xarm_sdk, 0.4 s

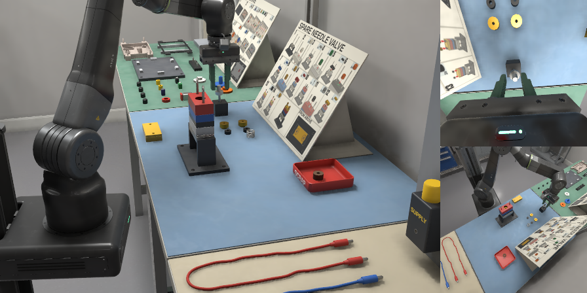R 424 415 92, 0 0 -100, -98 -20 0, 32. Base. Camera 363 -1150 598, 3 91 -41, 100 -4 -1
arm.set_servo_cartesian([423.7, 415.3, 91.7, 179.7, 0.0, -78.4])
arm.set_gripper_position(245)
base.move(0.0, 0.0, 0.0)

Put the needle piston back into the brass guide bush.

arm.set_servo_cartesian([423.8, 414.8, 92.5, 179.7, 0.0, -78.4])
arm.set_gripper_position(183)
base.move(-0.1, 0.1, 0.0)
